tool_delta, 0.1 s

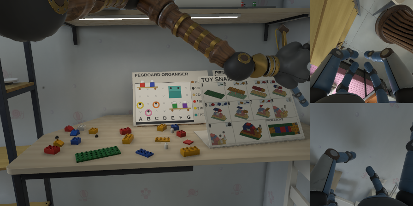R 516 50 652, 100 1 7, 5 47 -88, 47, tips 0 -34 179, 146 0 158, 0 33 179, -146 0 158. L -800 79 757, 0 100 0, 99 0 -17, 30, tips 0 25 178, 25 0 178, 0 -25 178, -25 0 178. Camera 374, 0 23 97, 100 2 0

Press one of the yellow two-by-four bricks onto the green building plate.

R467481485512481485501t500499500i500500500m500500500r500500500 L499500499500500500501i500500500m500500500r500500500
